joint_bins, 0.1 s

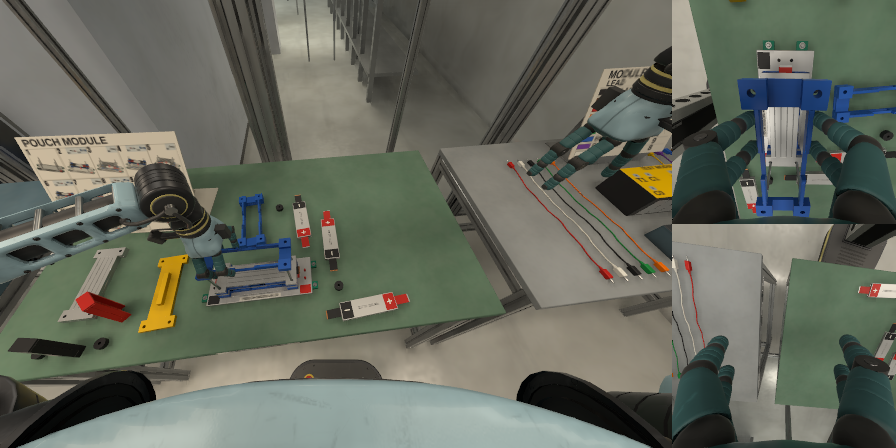R joints 90 73 -65 90 -90 115 92, 449 -439 340, 0 0 -100, -25 97 0, 112, tips 19 -66 131, 19 66 131, -19 66 131, -19 -66 131. L joints 68 75 -76 131 -99 88 63, 359 257 153, 0 0 -100, 99 13 0, 54, tips 19 35 131, 19 -35 131, -19 -35 131, -19 35 131. Torso joints 781. Base. Head 0 54. Camera 126 0 621, 58 0 -81, 0 -100 0

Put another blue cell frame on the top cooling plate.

128 128 128 128 128 128 128 255 128 128 128 128 128 128 128 128 128 128 128 128 127 128 127 130 124 128 130 90 128 128 128 128 128 128 128 128 128 128 128 128 128 128 128 128 128 128
